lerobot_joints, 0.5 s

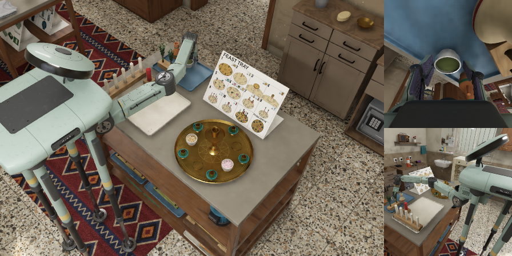R joints 18 95 -94 48 -76 72 -21, 962 136 844, 22 26 -94, -77 64 0, 67. Torso joints 620. Base. Camera -315 -1086 2377, 46 43 -78, 69 -73 1
{"j1.pos": 17.9, "j2.pos": 95.2, "j3.pos": -94.3, "j4.pos": 47.7, "j5.pos": -75.9, "j6.pos": 71.8, "j7.pos": -21.4, "grip.pos": 56, "t1.pos": 619.8, "forward.pos": 0.0, "left.pos": 0.0, "turn_left.pos": 0.0}

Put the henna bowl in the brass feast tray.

{"j1.pos": 17.9, "j2.pos": 95.0, "j3.pos": -94.3, "j4.pos": 47.6, "j5.pos": -76.0, "j6.pos": 71.6, "j7.pos": -21.6, "grip.pos": 39, "t1.pos": 619.8, "forward.pos": 0.0, "left.pos": -0.1, "turn_left.pos": 0.0}
